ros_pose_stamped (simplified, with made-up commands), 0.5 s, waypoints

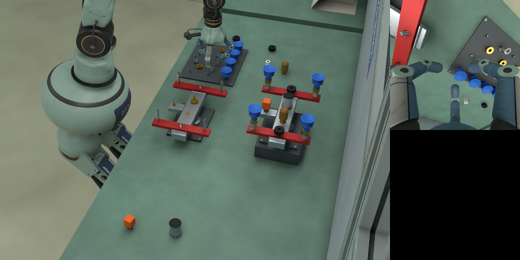R 357 107 113, 0 0 -100, -2 100 0, 52, tips 0 -34 135, 29 17 134, -29 17 135. Base. Camera 780 -1466 1230, -22 71 -66, 96 29 -1
pose: {position: {x: 0.3567, y: 0.1070, z: 0.1128}, orientation: {x: 0.009, y: -1.000, z: 0.002, w: 0.001}}
gripper: {position: 0.0518}
thumb: {thumb_x: 0.0000, thumb_y: -0.0339, thumb_z: 0.1352}
index: {index_x: 0.0294, index_y: 0.0167, index_z: 0.1344}
middle: {middle_x: -0.0292, middle_y: 0.0172, middle_z: 0.1349}
base: {forward: 0.0000, left: 0.0000, turn_left: 0.000}

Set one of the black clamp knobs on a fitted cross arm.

pose: {position: {x: 0.3571, y: 0.1100, z: 0.1114}, orientation: {x: 0.009, y: -1.000, z: -0.002, w: 0.001}}
gripper: {position: 0.0673}
thumb: {thumb_x: 0.0000, thumb_y: -0.0459, thumb_z: 0.1432}
index: {index_x: 0.0404, index_y: 0.0237, index_z: 0.1434}
middle: {middle_x: -0.0402, middle_y: 0.0232, middle_z: 0.1429}
base: {forward: -0.0001, left: 0.0001, turn_left: 0.000}
